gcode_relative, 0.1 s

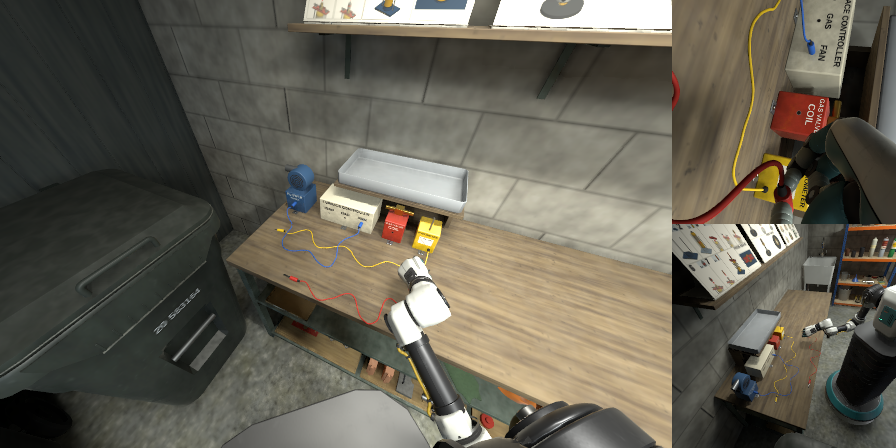R 406 -387 92, 22 -74 -63, 96 29 -1, 3, tips 17 34 106, 18 58 108, 6 45 62, -10 43 55, -22 42 51. Base. Camera 95 -26 676, 70 -20 -68, -27 -96 1

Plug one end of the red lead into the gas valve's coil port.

G91 G1 X14.0 Y3.3 Z-2.0 A0.0 B0.0 C4.4 S0.0
